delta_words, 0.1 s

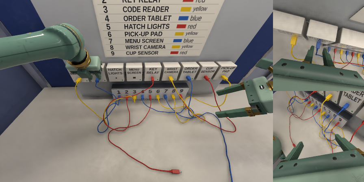R 307 287 237, -55 77 32, 51 0 86, 108. L -192 279 382, -1 88 47, 100 0 3, 29. Base. Head -3 44. Camera 499, 0 70 72, 100 0 0

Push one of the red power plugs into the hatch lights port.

R right 0 L right 13 up 10 near 16 cw 4 B500500500
